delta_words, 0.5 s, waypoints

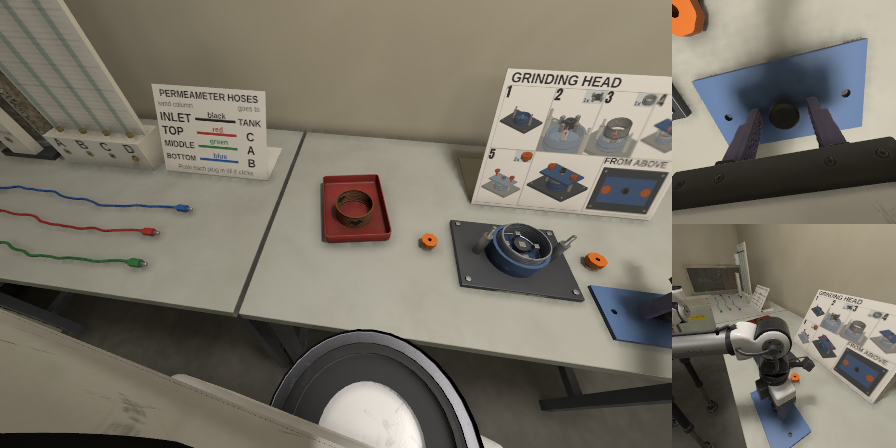R 593 459 160, 0 100 0, 99 0 -15, 52. Base. Camera 490, 0 78 62, 100 0 0

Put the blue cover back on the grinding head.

R down 7 away 1 close 40 B500500500
